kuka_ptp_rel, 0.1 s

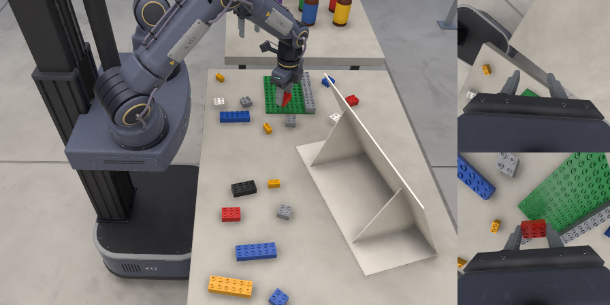R joints -36 58 -9 84 -13 49 75, 474 47 66, 0 0 -100, 57 82 0, 46. L joints 17 14 -1 117 -27 45 -55, 366 336 122, 0 0 -100, 82 57 0, 55. Torso joints 454. Base. Camera 328 -894 851, -2 67 -75, 100 3 0

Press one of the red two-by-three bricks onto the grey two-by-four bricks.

R: PTP_REL {A1 -0.43, A2 2.66, A3 1.00, A4 -4.72, A5 -0.42, A6 2.74, A7 -2.32}
R: GRIP(36.4)
